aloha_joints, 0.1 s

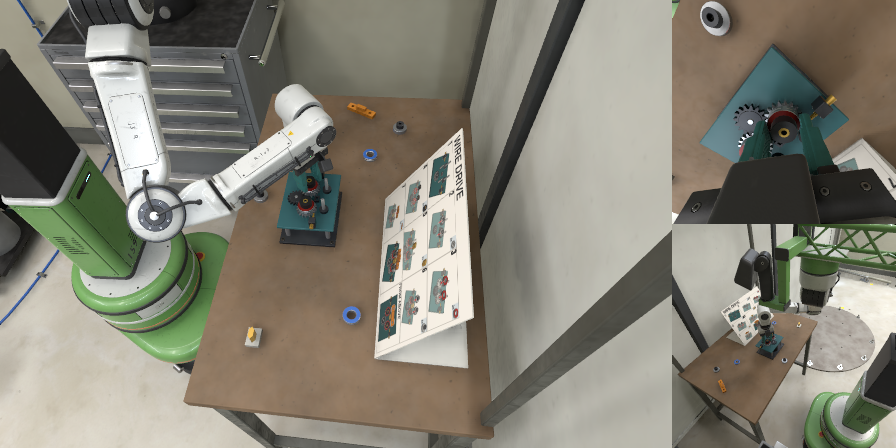R joints 84 49 -105 122 -132 101 80, 622 -29 115, -1 0 -100, 65 76 0, 37. Torso joints 606. Base. Camera 780 -702 935, -9 55 -83, 100 7 -6
[1.470, 0.847, -1.839, 2.128, -2.312, 1.758, 1.398, 0.39, 0.606, 0.000, 0.000, 0.000]

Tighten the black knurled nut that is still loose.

[1.466, 0.848, -1.841, 2.128, -2.316, 1.759, 1.397, 0.47, 0.606, 0.000, 0.000, 0.000]
